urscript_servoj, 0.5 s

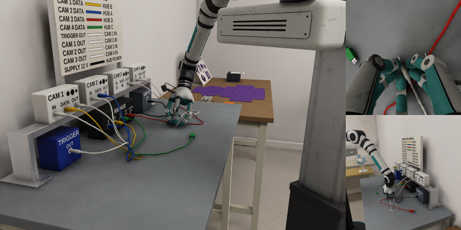R joints 2 86 59 26 62 28, 594 80 17, -35 41 -84, 56 -63 -54, 18, tips 0 -19 147, 19 -6 147, 14 9 145, -12 10 144, -19 -6 147. Torso joints 930. Base. Camera -434 651 401, 84 -45 -29, -47 -88 0
servoj([0.0372, 1.4927, 1.0284, 0.4613, 1.0800, 0.4963])
rq_move(226)
set_thumb([0.000, -0.019, 0.147])
set_index([0.019, -0.006, 0.147])
set_middle([0.014, 0.009, 0.145])
set_ring([-0.012, 0.010, 0.144])
set_little([-0.019, -0.006, 0.147])
set_torso([0.930])
set_base([0.000, 0.000, 0.0000])

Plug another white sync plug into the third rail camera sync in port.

servoj([0.0382, 1.5050, 1.0179, 0.4611, 1.0867, 0.4974])
rq_move(255)
set_thumb([0.000, -0.010, 0.144])
set_index([0.008, -0.003, 0.143])
set_middle([0.005, 0.007, 0.143])
set_ring([-0.005, 0.007, 0.143])
set_little([-0.007, -0.002, 0.143])
